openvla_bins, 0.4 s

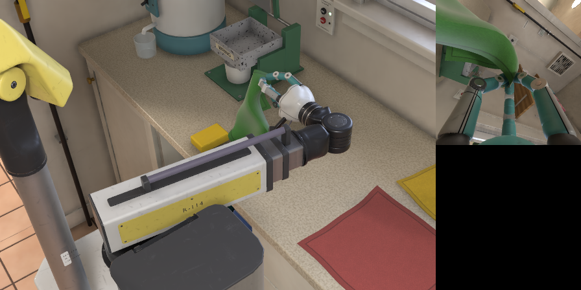R 124 -156 1499, -57 -52 63, -7 -74 -67, 5, tips 0 -8 146, 9 8 148, -9 8 147. Camera 2114, -6 -74 -67

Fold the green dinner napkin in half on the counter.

130 154 152 125 130 127 0 128 128 128 128 128 128 128 128 128
